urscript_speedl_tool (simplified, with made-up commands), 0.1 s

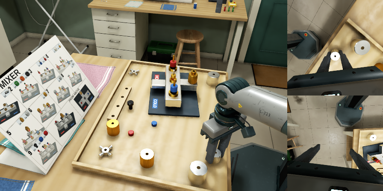R 379 423 1232, 0 100 0, -42 0 -91, 128. L 229 658 509, 0 100 0, -86 0 -51, 36. Base. Camera 687, 0 63 78, 100 0 0

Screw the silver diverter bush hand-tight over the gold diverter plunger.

right: speedl(in_tool([0.000, 0.000, 0.000, 0.00, 0.00, 0.00]), a=5)
right: rq_move(0)
left: speedl(in_tool([-0.062, -0.030, -0.159, 0.00, 0.00, -0.57]), a=5)
left: rq_move(199)
set_base([0.000, 0.000, 0.00])
